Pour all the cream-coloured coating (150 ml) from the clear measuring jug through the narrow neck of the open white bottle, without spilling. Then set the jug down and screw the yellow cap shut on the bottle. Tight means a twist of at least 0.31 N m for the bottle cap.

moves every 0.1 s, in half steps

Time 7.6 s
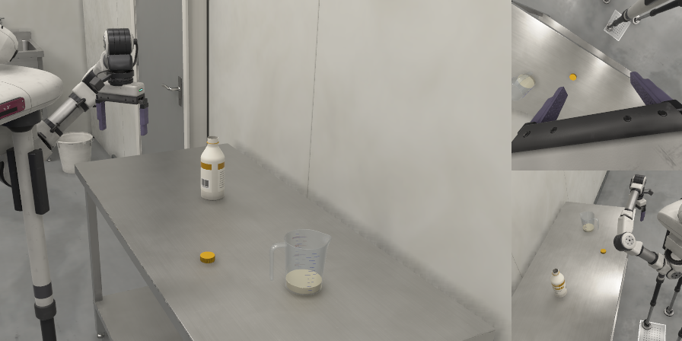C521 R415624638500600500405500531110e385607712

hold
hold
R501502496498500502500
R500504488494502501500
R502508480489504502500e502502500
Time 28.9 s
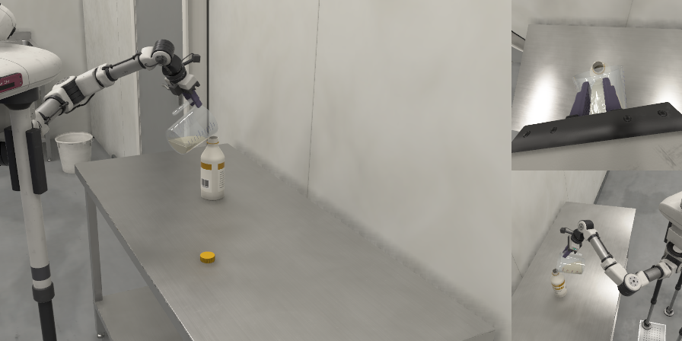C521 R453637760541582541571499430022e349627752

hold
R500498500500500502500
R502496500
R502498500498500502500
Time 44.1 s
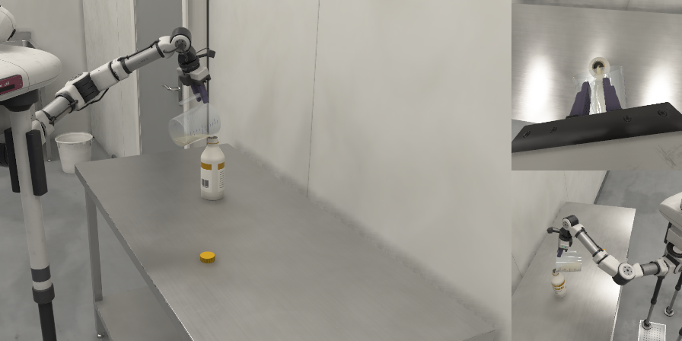C521 R458635765528592527571499430022e362622747

R502498500
R502498500
R502498500500500502500
hold
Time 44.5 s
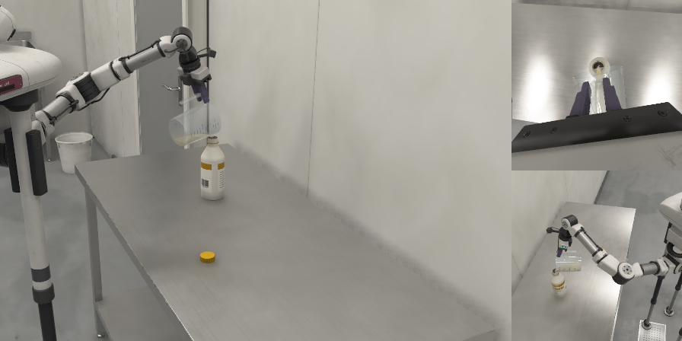C521 R459635765527592527571500430022e362622746

R500498500498500502500
R500498502
R501498504
R502498502
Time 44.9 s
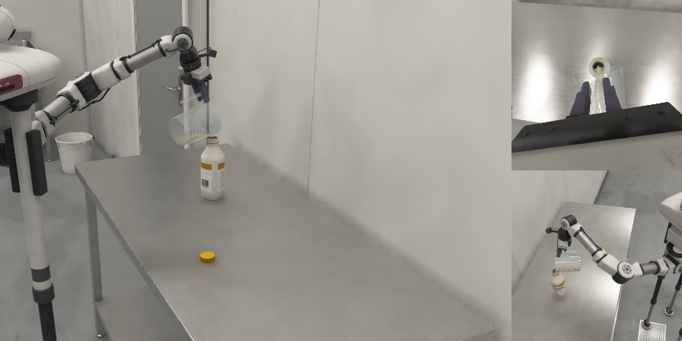C521 R459635766527593526571499430022e363622746

R502498500498500502500
hold
R500498500
R500498500
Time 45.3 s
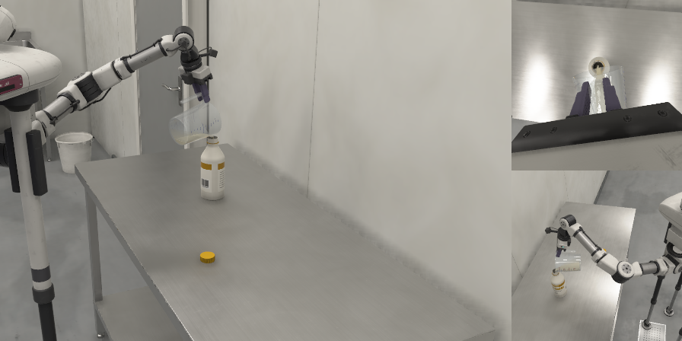C521 R459635766526593525571499430022e364621745

R500498500500500502500
R502498500
R502498500498500502500
hold
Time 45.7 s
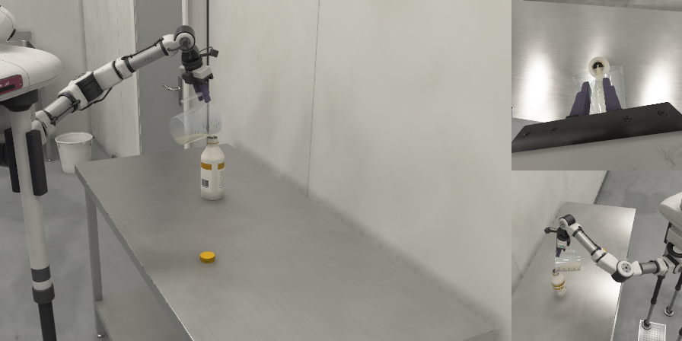C521 R460635766525594525571499430022e365621745

hold
R500498500500500502500
hold
R502498500498500502500
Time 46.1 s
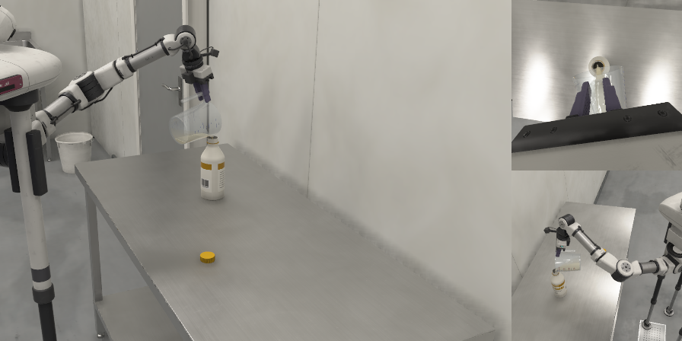C521 R460634766524594524571500430022e365621744

R500498502
R500498502
hold
R502498502500500502500
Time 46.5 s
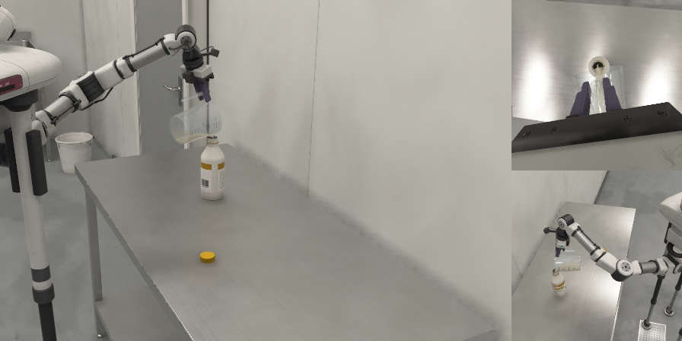C521 R460634767524594524571499430022e366621744

hold
R500498500498500502500
R500498500
hold
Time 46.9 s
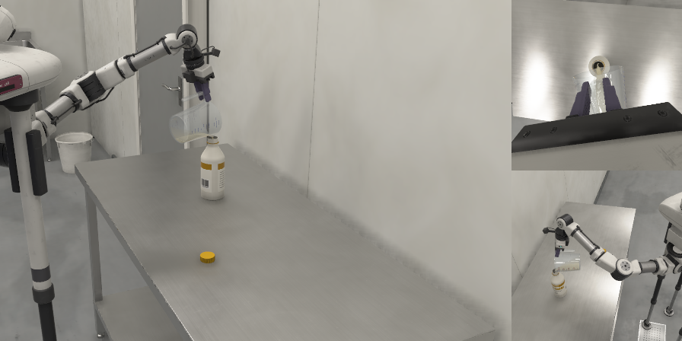C521 R460634767523595523571499430022e367620744

R502498500500500502500
hold
R502498500498500502500
R502500502
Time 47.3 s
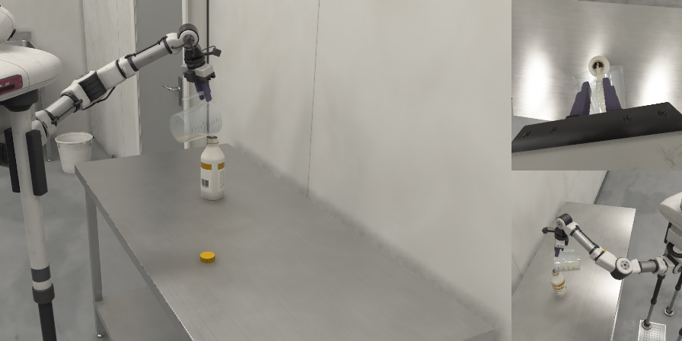C521 R461634767522595522571499430022e368620743

hold
hold
R502498500498500502500
hold
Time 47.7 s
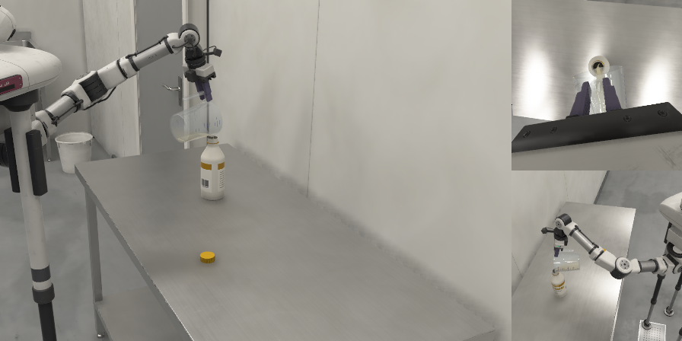C521 R461634767522595521571499430022e369620742

R500498500
hold
hold
hold
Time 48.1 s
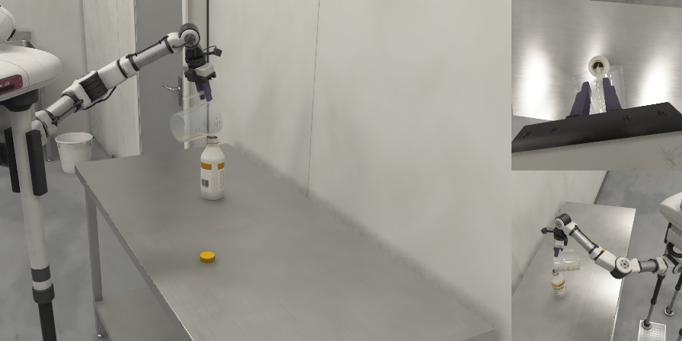C521 R461634767522595521571499430022e369620742

hold
hold
hold
hold
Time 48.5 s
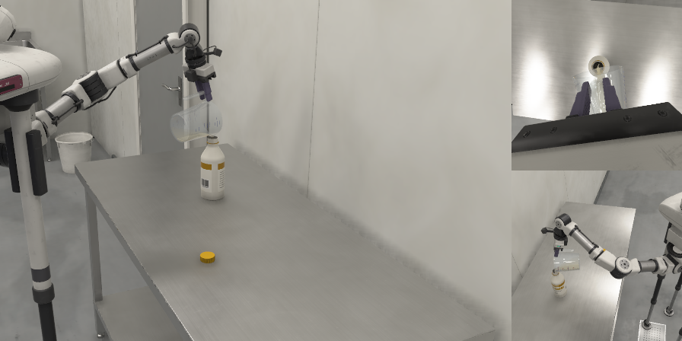C521 R461634767522595521571499430022e369620742

hold
hold
hold
hold
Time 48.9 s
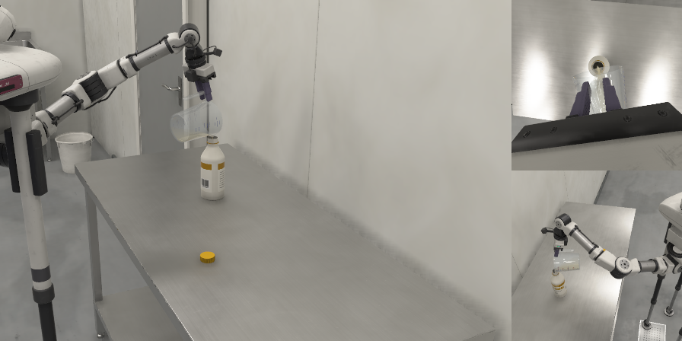C521 R461634767522595521571499430022e369620742

hold
hold
hold
hold
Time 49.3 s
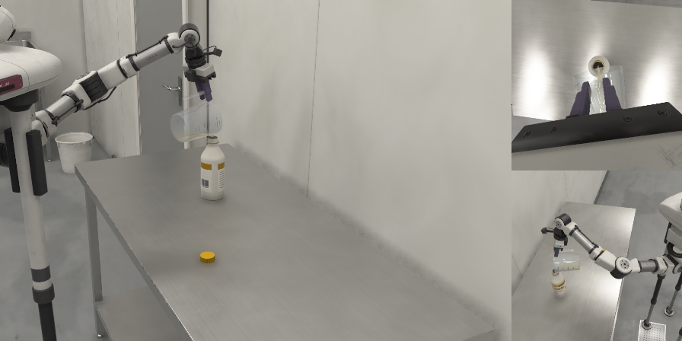C521 R461634767522595521571499430022e369620742

hold
hold
hold
hold
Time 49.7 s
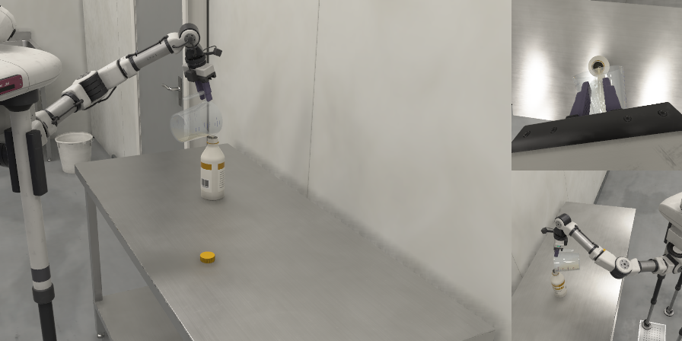C521 R461634767522595521571499430022e369620742

hold
hold
hold
hold
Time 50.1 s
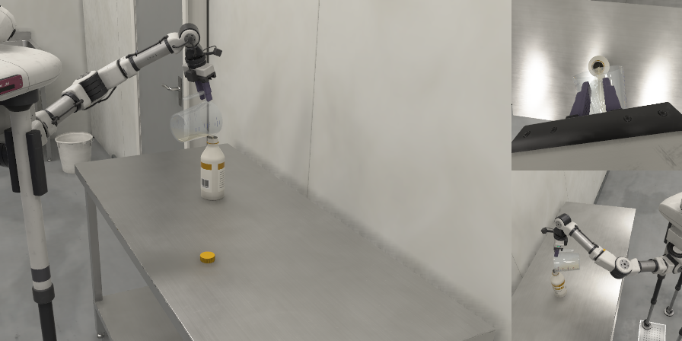C521 R461634767522595521571499430022e369620742

R500500500
hold
hold
R502498500500500502500
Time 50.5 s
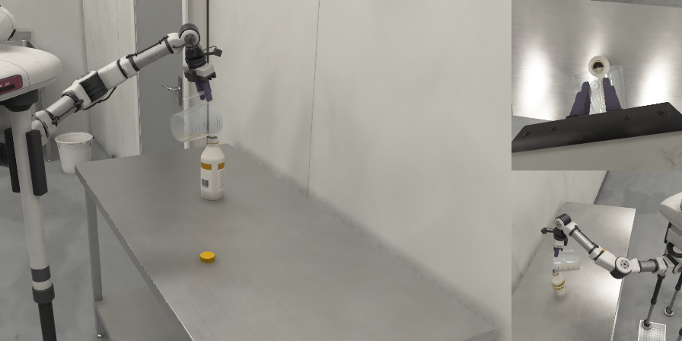C521 R461634768522595521571499430022e369620742

hold
R500498500
hold
R500498502498500502500
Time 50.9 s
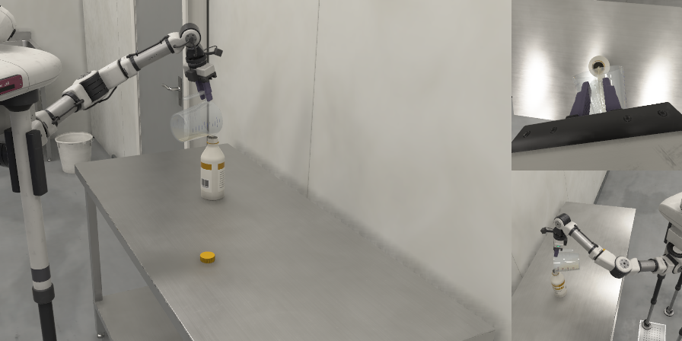C521 R461634768521595521571500430022e370620742

hold
R500500500498498502500
hold
R500500500498500502500
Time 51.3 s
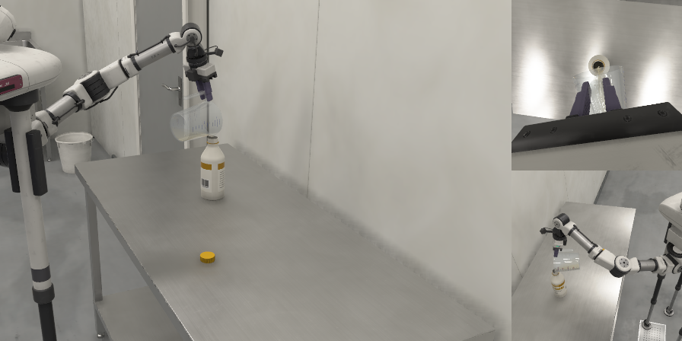C521 R461634768520596520572499430022e371619741

R502500500
R502498500498500502500
R502496502
R502496502498500502500
